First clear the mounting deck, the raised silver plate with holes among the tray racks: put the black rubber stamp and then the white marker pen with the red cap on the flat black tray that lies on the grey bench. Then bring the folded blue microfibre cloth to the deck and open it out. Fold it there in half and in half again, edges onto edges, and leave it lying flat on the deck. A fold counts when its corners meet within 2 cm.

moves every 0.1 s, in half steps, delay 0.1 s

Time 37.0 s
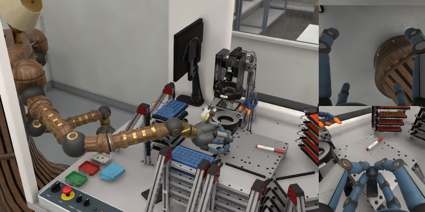C530 R573747598586544526490564423025t500479679i522500678m500523679r477500679e409726565 L413859736500600500523500403196t500610679i610500679m500390679r390500679e326779680

R497498500e504488508 L499456502e503460500
Re504486508 L497454500e501458498
Re504486508 L497454500e501458498
Re504486508 L500454500e503458500
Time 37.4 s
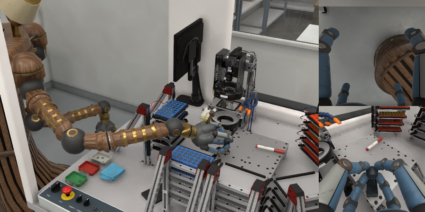C530 R573747598586544526490564424025t500479679i522500678m500523679r477500679e409722566 L413849736500600500523500403196t500610679i610500679m500390679r390500679e326769680

Re504484508 L500454500e503458500
Re505486509 L499458502e503458500
Re504486511 L499460502e503460500
Re504486511 L499458502e503460500
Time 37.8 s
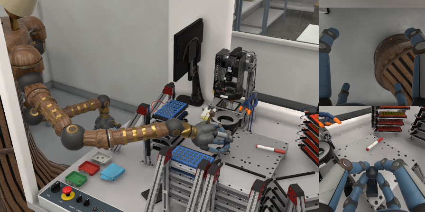C530 R573747598586544526491564424025t500479679i522500678m500523679r477500679e409718567 L414839736500600500523500403196t500610679i610500679m500390679r390500679e326760680

Re504486511 L497460500e502460501
Re504484511 L497458500e503458500
Re506484512 L499458502e503458500
Re506484512 L499456502e503458500
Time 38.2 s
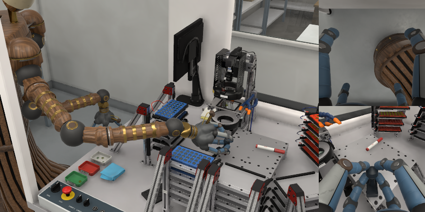C530 R573747598586544526491564423025t500479679i522500678m500523679r477500679e409714568 L414830736500600500523500403196t500610679i610500679m500390679r390500679e326751680

Re504484514 L499458502e503460500
Re504486514 L497458500e503460500
Re506486515 L497460500e503460500
Re506484515 L499460502e502460501
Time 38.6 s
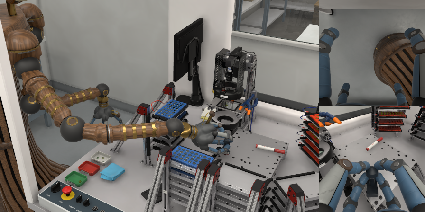C530 R573748598586544526491564423025t500479679i522500678m500523679r477500679e409710570 L413821736500600500523500403196t500610679i610500679m500390679r390500679e326742680

Re506484515 L499460502e502460501
Re507484516 L499458502e503460500
Re506486518 L497458500e503460500
R497496503e506486518 L497460500e503460500
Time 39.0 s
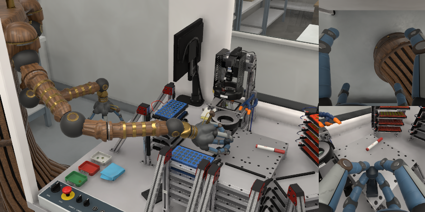C530 R573747598586544526491564423025t500479679i522500678m500523679r477500679e409706572 L414812736500600500523500403196t500610679i610500679m500390679r390500679e326733680

Re506486518 L499464502e503462500
Re506486518 L499464502e504462501
Re505486519 L499464502e502462501
R496494502t499513493m497480489e506486521 L499466502e500462503
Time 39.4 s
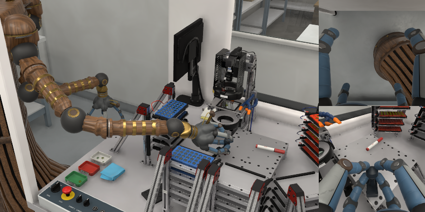C530 R574748598586544526491564424025t500479679i522500678m500523679r477500679e409702575 L414804736500600500523500403196t500610679i610500679m500390679r390500679e326724680

Re506488521 L497470500e502466501
Re506490518 L497472500e503472500
R496496502e507492516 L499474502e503476500
Re507492516 L499474502e503476500
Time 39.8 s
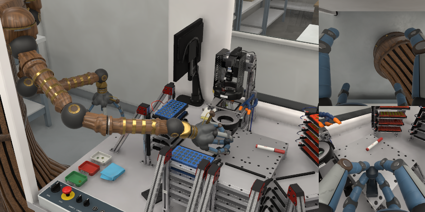C530 R573748598586544526491564424025t500479679i522500678m500523679r477500679e409699578 L414798736500600500523500403196t500610679i610500679m500390679r390500679e326717680

Re507492516 L499476502e503478500
Re506494515 L496480502e503482500
R496494502e507496513 L496482502e503484500
Re507496513 L499484502e503486500
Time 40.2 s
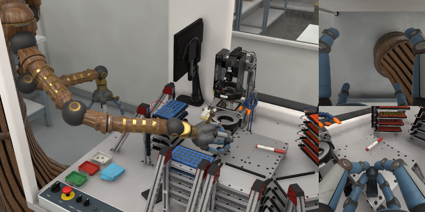C530 R574747598586544526491564423025t500479679i522500678m500523679r477500679e410697580 L413793736500600500523500403196t500610679i610500679m500390679r390500679e326712680

L499486502e503488500
L499490502e503490500
L497492500
L497494500
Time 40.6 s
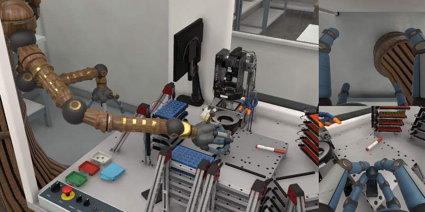C530 R573747598586544526491564424025t500479679i522500678m500523679r477500679e410696581 L414791736500600500523500403196t500610679i610500679m500390679r390500679e326709680

hold
L499496502
hold
hold
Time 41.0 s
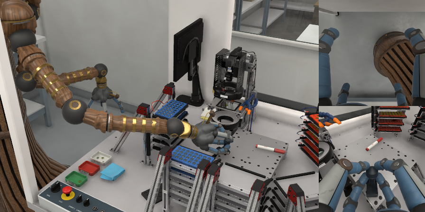C530 R574747598586544526491564424025t500479679i522500678m500523679r477500679e410696581 L414790736500600500523500403196t500610679i610500679m500390679r390500679e326709680

hold
Re506508512
Re504522521
Re501532527
Re503534528
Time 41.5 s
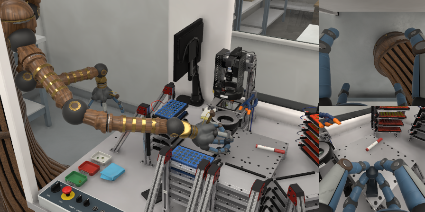C530 R574747598586544526491564423025t500479679i522500678m500523679r477500679e410697583 L414790736500600500523500403196t500610679i610500679m500390679r390500679e326709680

Re504532529
Re503530531
Re506528531
Re508526532
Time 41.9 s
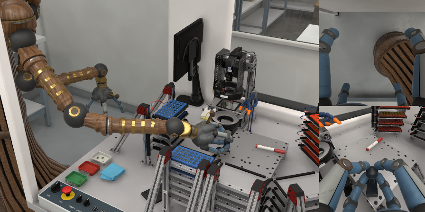C530 R573747598586544526491564423025t500479679i522500678m500523679r477500679e409705588 L414790736500600500523500403196t500610679i610500679m500390679r390500679e326709680

Re508524532
Re509520533
Re509520533
Re512518533
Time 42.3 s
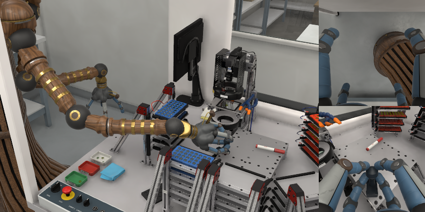C530 R573747598586544526491564424025t500479679i522500678m500523679r477500679e409710594 L414790736500600500523500403196t500610679i610500679m500390679r390500679e326709680

Re512516533
Re512512533
Re513512531
Re513510531
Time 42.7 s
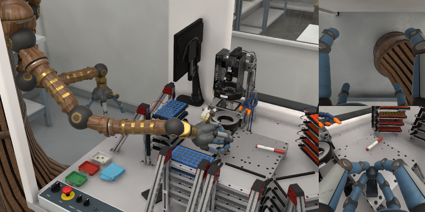C530 R573747598586544526491564423025t500479679i522500678m500523679r477500679e410715601 L414790736500600500523500403196t500610679i610500679m500390679r390500679e326709680

Re513508531
hold
hold
hold
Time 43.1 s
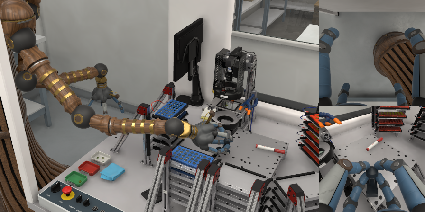C530 R573747598586544526491564424025t500479679i522500678m500523679r477500679e411718607 L414790736500600500523500403196t500610679i610500679m500390679r390500679e326709680

hold
R497496500
hold
R486494499
R465492492e477522502
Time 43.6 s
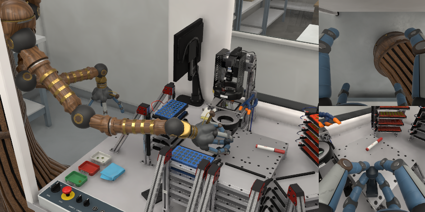C530 R573747598586544526491564423025t500479679i522500678m500523679r477500679e411717607 L414790736500600500523500403196t500610679i610500679m500390679r390500679e326709680

R443492485498500499500
R421492480
R409490475498502499500t499513493i483499491
R405490474498500496500
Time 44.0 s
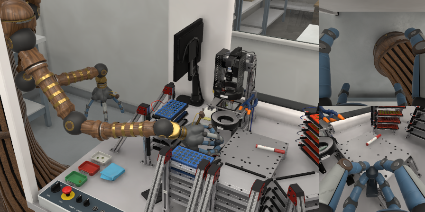C530 R560746594587544525490563423025t500479679i522500678m500523679r477500679e401726607 L414790736500600500523500403196t500610679i610500679m500390679r390500679e326709680

R406494476498500496500
R406502473499502494500
R408512474498506490500
R408524474496508489500
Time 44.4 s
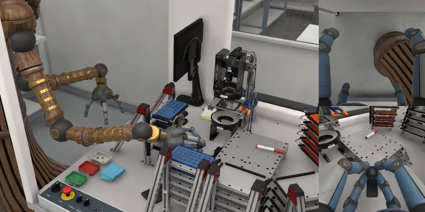C530 R539746587589540522491562422025t500479679i522500678m500523679r477500679e384738610 L414790736500600500523500403196t500610679i610500679m500390679r390500679e326709680

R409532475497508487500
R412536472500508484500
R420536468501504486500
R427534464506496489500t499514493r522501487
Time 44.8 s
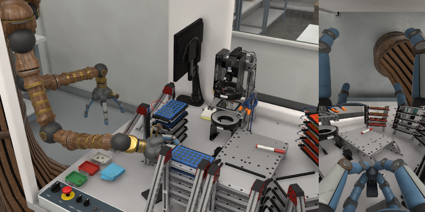C530 R520753581594532515492562422025t500479679i522500678m500523679r477500679e367748621 L414790736500600500523500403196t500610679i610500679m500390679r390500679e326709680

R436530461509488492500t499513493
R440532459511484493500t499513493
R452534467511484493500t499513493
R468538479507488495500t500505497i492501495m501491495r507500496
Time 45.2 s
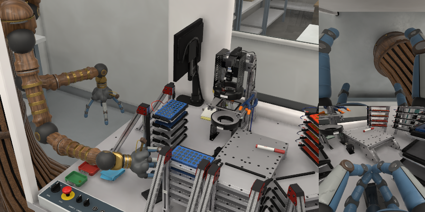C530 R507760572594524525502567426004t500488674i511500673m499512673r490500671e361750623 L414790736500600500523500403196t500610679i610500679m500390679r390500679e326709680

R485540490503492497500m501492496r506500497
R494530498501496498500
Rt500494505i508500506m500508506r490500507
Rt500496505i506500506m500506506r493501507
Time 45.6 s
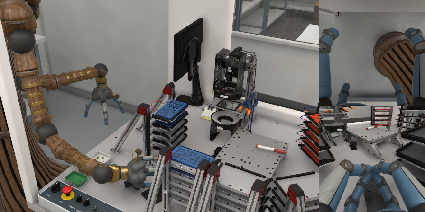C530 R504768570593521530508569428004t500488674i511500673m500512673r490499672e362749620 L414790736500600500523500403196t500610679i610500679m500390679r390500679e327709680

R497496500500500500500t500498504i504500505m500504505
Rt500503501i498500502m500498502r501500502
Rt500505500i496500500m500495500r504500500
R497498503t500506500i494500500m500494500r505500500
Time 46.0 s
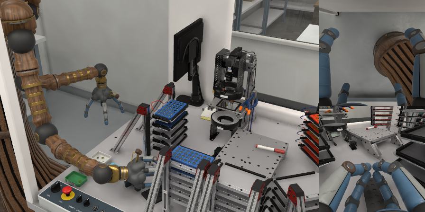C530 R504768570593521530508569428011t500486679i515500679m500516679r484500679e362749620 L414790736500600500523500403196t500610679i610500679m500390679r390500679e326709680

Rt500505500i494500500m500494500r505500500
Rt500506500i494500500m500494500r505500500
R499494502t500498499i501500499m500501499r500500499
R495484503498504506500t500491498i507500498m500507498r494500498
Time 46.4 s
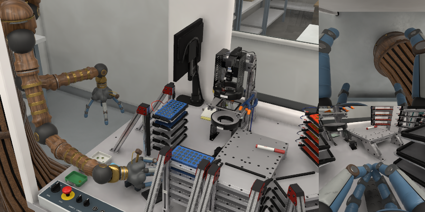C530 R504768570593521530508569428003t500490681i512500681m500512681r487500680e362749620 L414790736500600500523500403196t500610679i610500679m500390679r390500679e326709680

R492470507497508513500t500486498i512500498m500513498r489500499
R490460510495510519500t500483500i516500500m500517500r484500500
R486454511494512523500t500483500i518500500m500519500r482500500
R481456510495514525500t500487500i515500500m500515500r485500500
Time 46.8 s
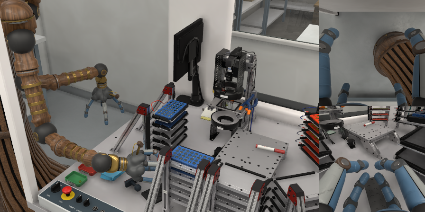C530 R502762571591533524495567426033t500473679i525500679m500526679r475500678e360750623 L414790736500600500523500403196t500610679i610500679m500390679r390500679e326709680

R477462507495514525500
R469472506497514526500
R461480504499516527500
R453486503497518529500
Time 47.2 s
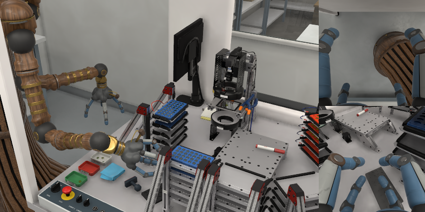C530 R497756572586549514477562425055t500463679i537500679m500537678r463500678e359751625 L414790736500600500523500403196t500610679i610500679m500390679r390500679e326709680

R450490501497518529500
R450492501499518530500
R455494502499516530500
R465498502500514528500
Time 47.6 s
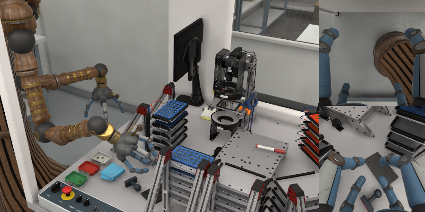C530 R485754571573568500451552430056t500463679i538500679m500538678r462500679e358752627 L414790736500600500523500403196t500610679i610500679m500390679r390500679e326709680

R473504504501514527500
R482506506501514527500
R488508508503512525500
R493508505502510520500
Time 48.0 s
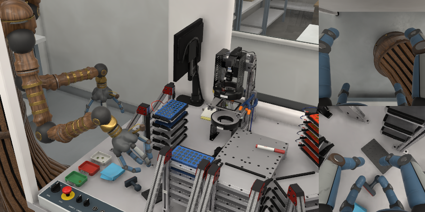C530 R480756572557582493434541437056t500463679i538500679m500538678r462500679e361750625 L414790736500600500523500403196t500610679i610500679m500390679r390500679e326709680

R495506503501506514500
R496502505501502508500
hold
hold
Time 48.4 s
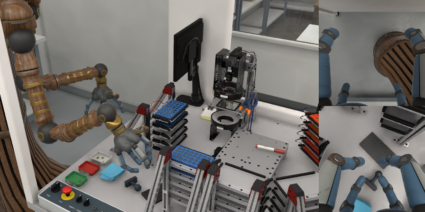C530 R479758572549587492428535440056t500463679i538500679m500538678r462500679e365749622 L414790736500600500523500403196t500610679i610500679m500390679r390500679e326709680

hold
hold
hold
R499500502
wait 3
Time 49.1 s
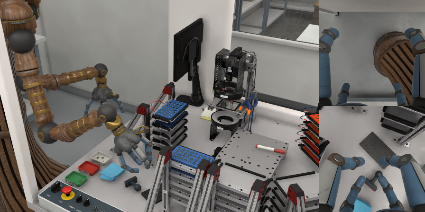C530 R479758572549587492428535440056t500463679i538500679m500538678r462500679e365749622 L414790736500600500523500403196t500610679i610500679m500390679r390500679e326709680

Rt500503500i496500500m500497500r504500500
Ri493500498r507500498
Ri492500497r508500497
Ri492500496r508500496
Ri492500496r508500496
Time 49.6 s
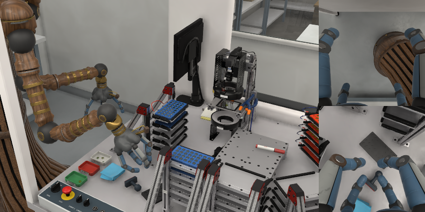C530 R479758572549587492428535440050t500465679i530500676m500535678r469500676e365749622 L414790736500600500523500403196t500610679i610500679m500390679r390500679e326709680

Ri492500496r508500496
Ri492500496r508500496
Ri492500496r508500496
Ri492500495r508500495
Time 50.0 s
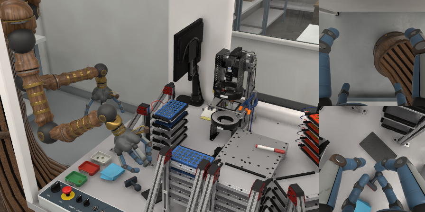C530 R479758572549587492428535440050t500465679i521500671m500535678r479500671e365749622 L414790736500600500523500403196t500610679i610500679m500390679r390500679e326709680

Ri492500495r507500495
Ri493500495r507500495
Ri493500495r507500495
R497498500i493500495r507500495
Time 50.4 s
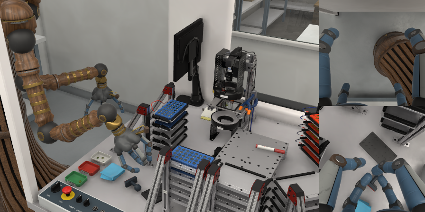C530 R479758572549587492428535440050t500466679i512500665m500535678r488500665e365749622 L414790736500600500523500403196t500610679i610500679m500390679r390500679e326709680

R497506497501500506500i493500495r507500495
R494514495501498514500i493500495r507500495
R493520492504498521500i493500494r507500494
R492524491503498525500e521478452
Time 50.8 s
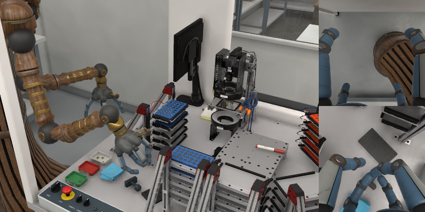C530 R478761571543590493426531440050t500466679i507500663m500535678r492500662e366748620 L414790736500600500523500403196t500610679i610500679m500390679r390500679e326709680

R490526490503498525500e517474444
R489526488503498525500e517472444
R490526490504496527500e520468444
R490526490504496527500e520466444
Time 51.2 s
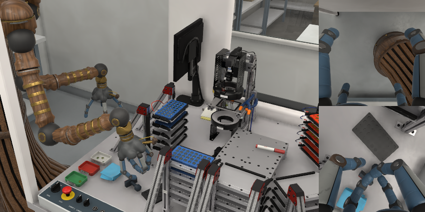C530 R476768569525597495422517439050t500466679i507500662m500535678r492500662e370743609 L414790736500600500523500403196t500610679i610500679m500390679r390500679e326709680

R492526488503498525500e520464447
R490524490504498524500e520464450
R491518492503498518500e517470460
R492512494501500514500e513478472
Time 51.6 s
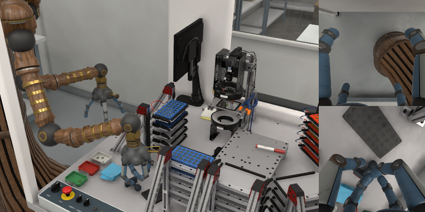C530 R474774566506600498422503438050t500466679i507500662m500535678r492500662e374735598 L414790736500600500523500403196t500610679i610500679m500390679r390500679e326709680

Re510486485
hold
hold
hold
Ri507500505r504500500
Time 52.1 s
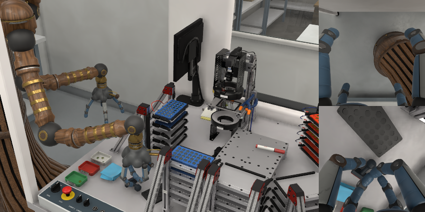C530 R473775565501600499421500438050t500466679i507500662m500535678r492500662e376733594 L414790736500600500523500403196t500610679i610500679m500390679r390500679e326709680

Rr507500494
Ri507500505r507500494
Ri507500504r506500494
Ri508500504r506500494
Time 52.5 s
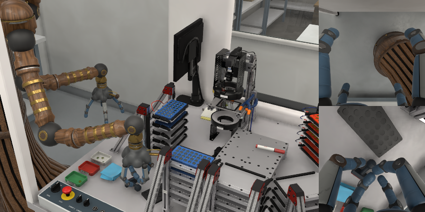C530 R473775565501600499421500438050t500466679i515500667m500535678r498500657e376733594 L414790736500600500523500403196t500610679i610500679m500390679r390500679e326709680

Ri508500504r506500494
Ri508500504r506500494
Ri508500504r506500494
Ri508500504r505500494
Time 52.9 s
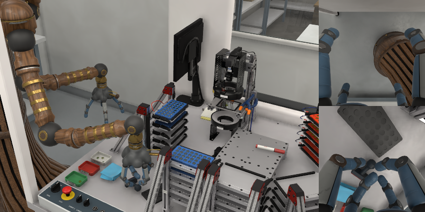C530 R473775565501600499422500438050t500466679i525500672m500535678r505500650e376733594 L414790736500600500523500403196t500610679i610500679m500390679r390500679e326709680

Ri508500503r505500493
Ri508500503r505500493
Ri508500503r505500493
Ri496500500r504500499
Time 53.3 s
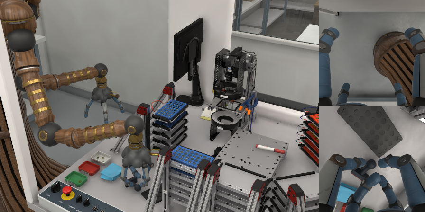C530 R473775565501600499422500438050t500466679i533500676m500535678r511500643e376733594 L414790736500600500523500403196t500610679i610500679m500390679r390500679e326709680

Ri496500500r504500493
Ri492500496r504500493
Ri492500496r504500493
Ri492500496r504500493
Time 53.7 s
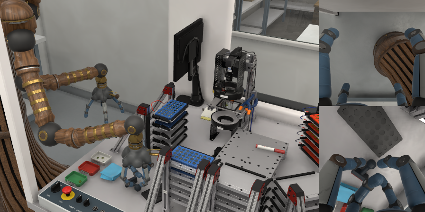C530 R473775565501600499422500438050t500466679i529500675m500535678r517500635e376733594 L414790736500600500523500403196t500610679i610500679m500390679r390500679e326709680

Ri492500496r504500493
Ri492500496r504500493
Ri492500496r503500493
Ri493500496r503500493
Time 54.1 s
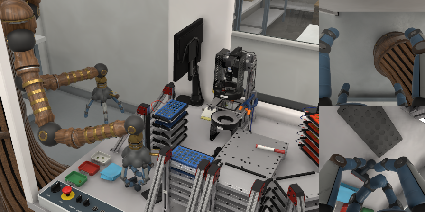C530 R473775565501600499422500438050t500466679i521500671m500535678r521500628e376733594 L414790736500600500523500403196t500610679i610500679m500390679r390500679e326709680

Ri493500495r503500492
Ri493500495r503500492
Ri493500495r502500493
Ri493500495r501500495
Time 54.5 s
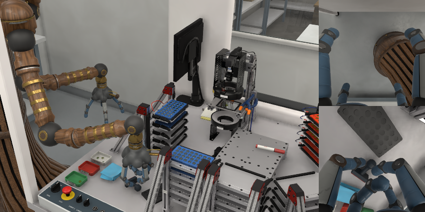C530 R473775565501600499422500438050t500466679i511500664m500535678r525500617e376733594 L414790736500600500523500403196t500610679i610500679m500390679r390500679e326709680

R499500502i493500495
R499508502i493500494
R497518500i494500494e496496492
R496522502500498500500i494500494e492496488
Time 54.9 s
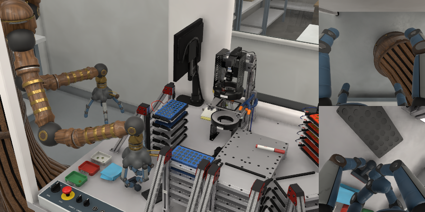C530 R473777566501600499422500438050t500466679i502500658m500535678r525500614e376733595 L414790736500600500523500403196t500610679i610500679m500390679r390500679e326709680

R497520500i494500494e493496489
R499522502i494500494e493496492
R499522502i494500494e493496492
R496520502i495500493e495496491
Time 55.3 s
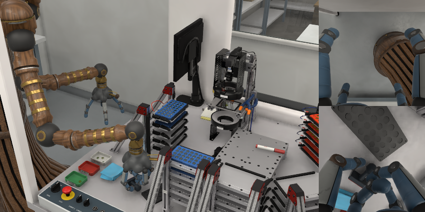C530 R473783566501600499422500437050t500466679i495500650m500535678r525500614e374732593 L414790736500600500523500403196t500610679i610500679m500390679r390500679e326709680

R497516500i495500493e495496491
R499508502i495500493
Ri495500493
Rt500502499
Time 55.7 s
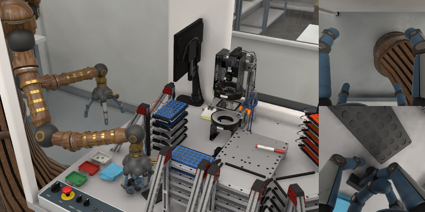C530 R473786566501600499422500437050t500466679i491500645m500535678r526500612e372732591 L414790736500600500523500403196t500610679i610500679m500390679r390500679e326709680

R497498500t500503498i495500493r500500501
hold
Rt500502498i495500493
Rt500503502m500496500
Rt500503503i495500494
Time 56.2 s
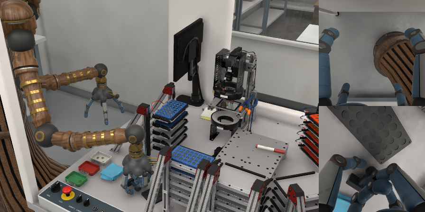C530 R473786565501600499422500437046t500469676i489500642m500535678r527500610e372732591 L414790736500600500523500403196t500610679i610500679m500390679r390500679e326709680

Rt500503502i495500493
Rt500503502i496500493m500496500
Rt500504502i496500493m500496500
Rt500505500m500496500
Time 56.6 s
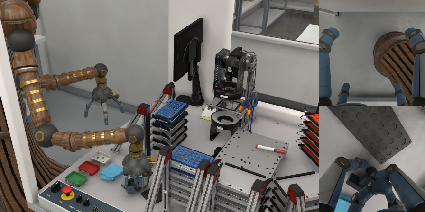C530 R473786565501600499422500437038t500473680i487500640m500530679r527500611e372732591 L414790736500600500523500403196t500610679i610500679m500390679r390500679e326709680

Rt500508499m500496500
Rt500510497m500496500
Rt500510496m500496500
Rt500513494m500496500
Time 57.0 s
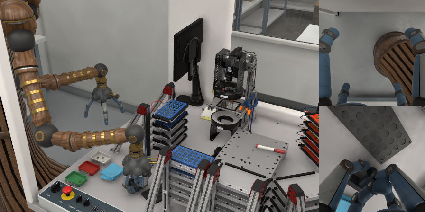C530 R473786565501600499422500437027t500481679i487500640m500527679r527500611e372732591 L414790736500600500523500403196t500610679i610500679m500390679r390500679e326709680

Rt500513494m501496500
Rt500513494m501496500
Rt500512493m501496500
R497490500t500512493m501496500
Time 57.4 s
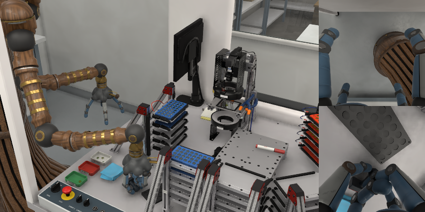C530 R473786566501600499422500437025t500487678i487500640m500531682r527500611e372732591 L414790736500600500523500403196t500610679i610500679m500390679r390500679e326709680

R497476500t500512493m501496500e498484477
R499460502498498496500t500512493m500493498e491476464
R497452503497496495500t500512493m500490497e487474461
R497452503494492495500t500512493e485474465
